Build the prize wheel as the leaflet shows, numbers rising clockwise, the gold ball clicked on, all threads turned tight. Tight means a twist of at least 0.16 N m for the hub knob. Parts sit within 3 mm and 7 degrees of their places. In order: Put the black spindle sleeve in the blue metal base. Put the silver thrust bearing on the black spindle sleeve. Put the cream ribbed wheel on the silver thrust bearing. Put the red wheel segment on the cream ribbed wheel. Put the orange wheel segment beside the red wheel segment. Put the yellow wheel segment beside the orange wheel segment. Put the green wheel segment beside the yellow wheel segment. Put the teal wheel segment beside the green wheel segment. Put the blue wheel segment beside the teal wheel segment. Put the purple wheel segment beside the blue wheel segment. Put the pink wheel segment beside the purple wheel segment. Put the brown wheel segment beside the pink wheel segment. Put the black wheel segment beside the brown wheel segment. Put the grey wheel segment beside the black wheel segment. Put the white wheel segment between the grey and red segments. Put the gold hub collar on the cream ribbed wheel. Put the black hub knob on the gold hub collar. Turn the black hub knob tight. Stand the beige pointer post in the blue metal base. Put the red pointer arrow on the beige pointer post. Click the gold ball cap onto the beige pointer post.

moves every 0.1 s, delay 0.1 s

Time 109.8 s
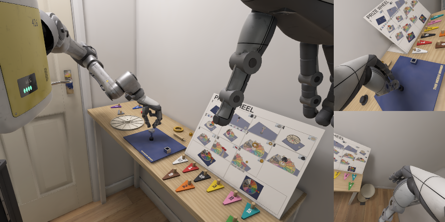C521 R533517308500600500598500517104t509490633i525612635m507613635r489613631e472499231 L487604471500600500401500484007t517461634i525438635m506438636r489456571e393534521

L499501500
hold
hold
L498500500
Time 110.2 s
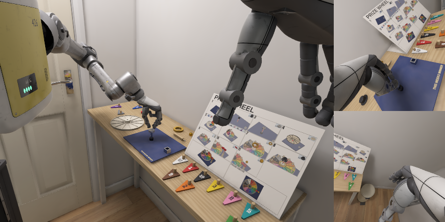C521 R533517308500600500598500517104t509490633i525612635m507613635r489613631e472499231 L487604471500600500401500484007t517461634i525438635m506438636r489456571e393534521

hold
L499500500
Le504498501
L499500499
hold
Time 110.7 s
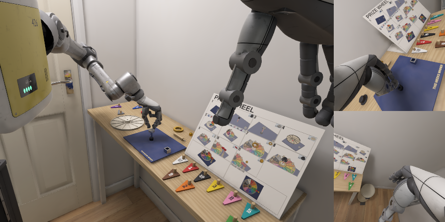C521 R532517308500600500598500517104t509490633i525612635m507613635r489613631e472499231 L486604471500600500401500484007t517461634i525438635m506438636r489456571e393534521

L499500500
L499500500
L499501500
hold
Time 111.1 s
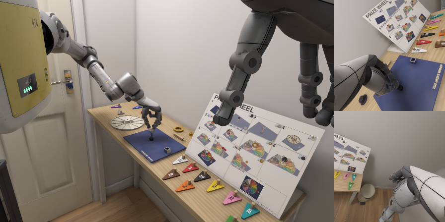C521 R532517308500600500598500517104t509490633i525612635m507613635r489613631e472499231 L486605471500600500401500484007t517461634i525438635m506438636r489456571e393534521

hold
L499500499500500501500
hold
L499502500
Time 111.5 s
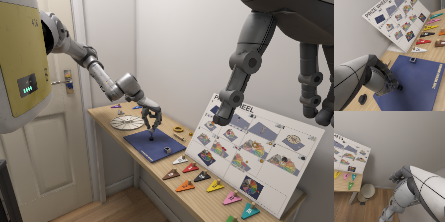C521 R532517308500600500598500517104t509490633i525612635m507613635r489613631e472499231 L486605471500600500401500484007t517461634i525438635m506438636r489456571e393534521

L498505500
L498508500
L499509500
L499512500
